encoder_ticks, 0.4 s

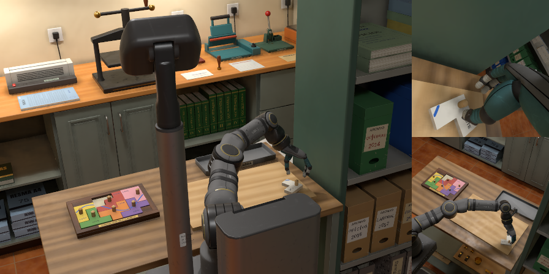R joints 19 81 -72 40 34 75 76, 443 -447 927, 0 0 -100, -59 -81 0, 42, tips 13 12 105, 18 66 105, 3 67 105. Torso joints 571. Base. Camera -919 430 1851, 84 -33 -44, -39 -92 -5
2259,2964,1229,2501,2438,2899,2912,42,13,12,105,18,66,105,3,67,105,571,0,0,2048

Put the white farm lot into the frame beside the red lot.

2263,2984,1236,2495,2440,2884,2925,32,13,20,104,17,61,105,3,64,104,571,0,0,2048
